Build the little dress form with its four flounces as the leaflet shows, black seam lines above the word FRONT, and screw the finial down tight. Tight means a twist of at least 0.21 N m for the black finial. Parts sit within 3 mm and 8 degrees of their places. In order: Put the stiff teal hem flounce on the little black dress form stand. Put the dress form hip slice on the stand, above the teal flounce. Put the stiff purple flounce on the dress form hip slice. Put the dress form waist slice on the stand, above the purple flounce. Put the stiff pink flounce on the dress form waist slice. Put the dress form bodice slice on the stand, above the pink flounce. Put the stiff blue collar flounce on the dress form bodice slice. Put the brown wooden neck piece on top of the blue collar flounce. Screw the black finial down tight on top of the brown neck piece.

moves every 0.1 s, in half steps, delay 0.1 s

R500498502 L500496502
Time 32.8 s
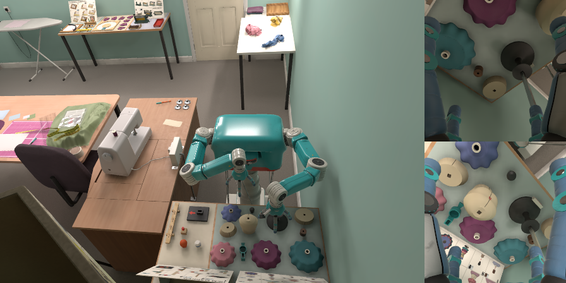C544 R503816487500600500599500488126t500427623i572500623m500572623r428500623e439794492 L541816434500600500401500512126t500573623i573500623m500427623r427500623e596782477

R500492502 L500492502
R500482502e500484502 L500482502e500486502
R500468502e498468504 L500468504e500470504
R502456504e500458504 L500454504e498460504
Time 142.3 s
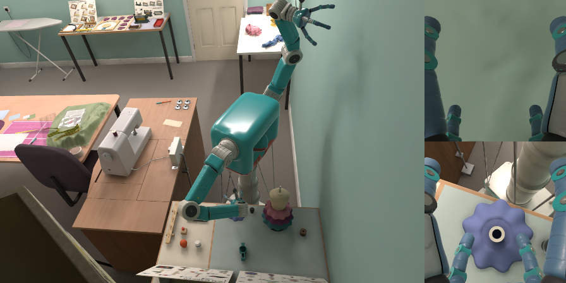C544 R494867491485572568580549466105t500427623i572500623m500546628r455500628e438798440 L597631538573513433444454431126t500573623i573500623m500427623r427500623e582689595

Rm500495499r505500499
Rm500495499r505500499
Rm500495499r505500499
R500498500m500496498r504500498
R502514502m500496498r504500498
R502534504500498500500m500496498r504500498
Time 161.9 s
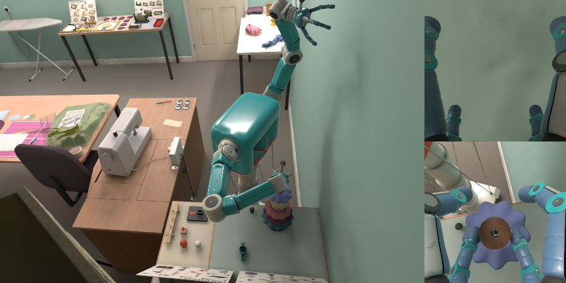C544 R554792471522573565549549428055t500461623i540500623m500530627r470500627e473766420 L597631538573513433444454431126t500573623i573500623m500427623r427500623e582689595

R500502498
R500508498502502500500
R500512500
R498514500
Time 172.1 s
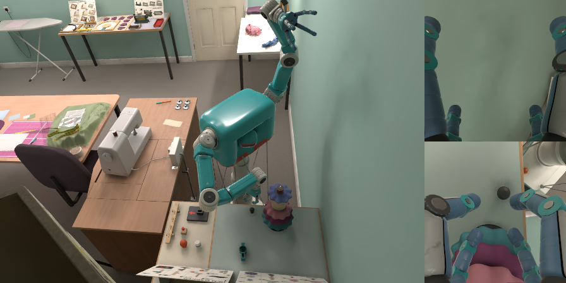C544 R516847484481598505584513553045t500471623i529500623m500529623r471500623e464789446 L577631530551513415427454449126t500573623i573500623m500427623r427500623e577689589

R502534510498464488500
R502534510500462488500
R502534510500462488500
R500534508500464490500e486526508
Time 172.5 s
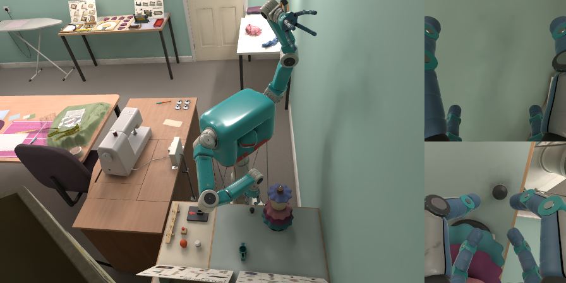C544 R517855486490599500567507574045t500471623i529500623m500529623r471500623e462793447 L577631530551513415427454449126t500573623i573500623m500427623r427500623e577689589

R500536508502464490500
R500544508502466490500
R500552508502470490500
R500544506502482494500
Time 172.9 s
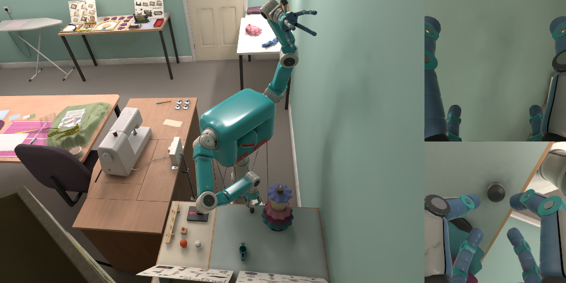C544 R518864487497600499545502589045t500471623i529500623m500529623r471500623e459798449 L576631530551513415427454449126t500573623i573500623m500427623r427500623e577689589

R500526502
R500510500
hold
hold
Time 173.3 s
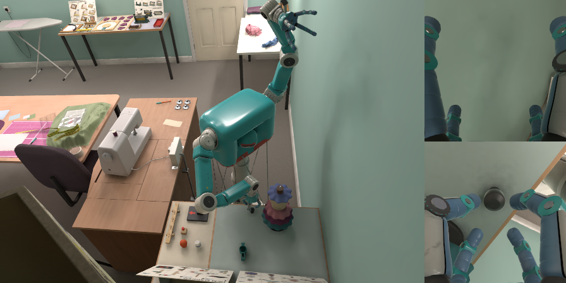C544 R518871488500600500537500593045t500471623i529500623m500529623r471500623e458801450 L576631530551513415427454449126t500573623i573500623m500427623r427500623e577689589

R502516502
R504534502
R502540502
R502536502
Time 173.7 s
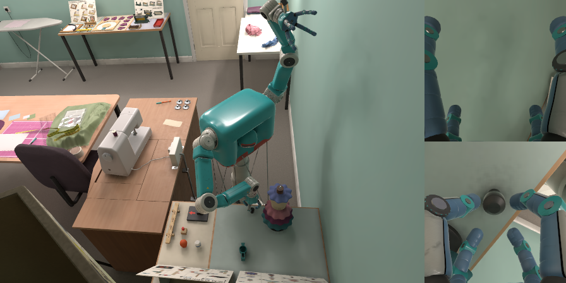C544 R518875488500600500537500593045t500471623i529500623m500529623r471500623e459804451 L576631530551513415427454449126t500573623i573500623m500427623r427500623e577689589

R502530502
R502522500
R500514500
R498508502
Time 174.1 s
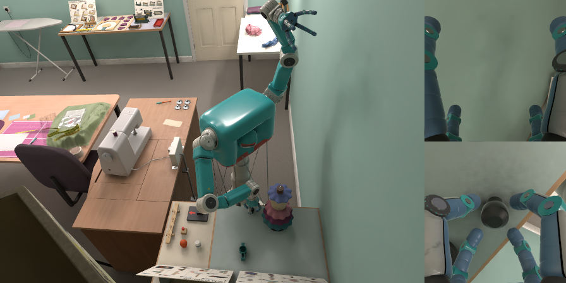C544 R519882488500600500538500593045t500471623i529500623m500529623r471500623e459807453 L576631530551513415427454449126t500573623i573500623m500427623r427500623e577689589

hold
R500498500
hold
hold
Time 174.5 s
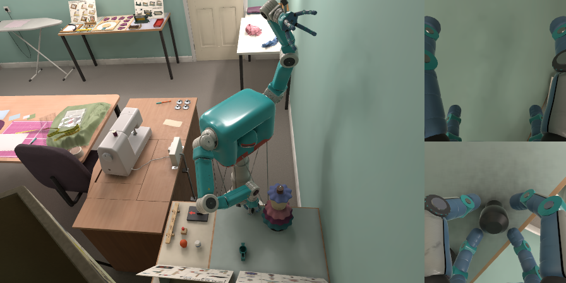C544 R519884488500600500538500593045t500471623i529500623m500529623r471500623e459808453 L576631530551513415427454449126t500573623i573500623m500427623r427500623e577689589

Rt500504500i497500500m500496500r504500500
Rt500505500i496500500m500495500r505500500
Rt500505500m500495500
Rt500505500i496500500m500495500r505500500
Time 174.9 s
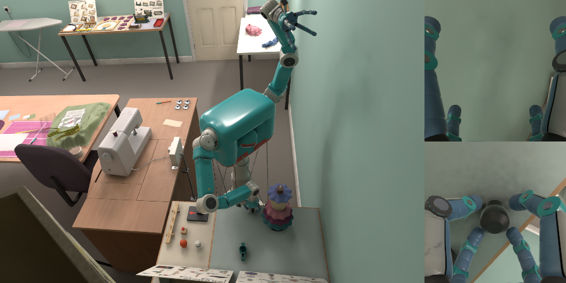C544 R519884488500600500538500593039t500474623i527500623m500526623r473500623e459808453 L576631530551513415427454449126t500573623i573500623m500427623r427500623e577689589

Rt500505500i496500500m500495500r505500500
Rt500505500i496500500m500495500r505500500
Rt500505500i496500500m500495500r505500500
Rt500501500i496500500m500497500r505500500
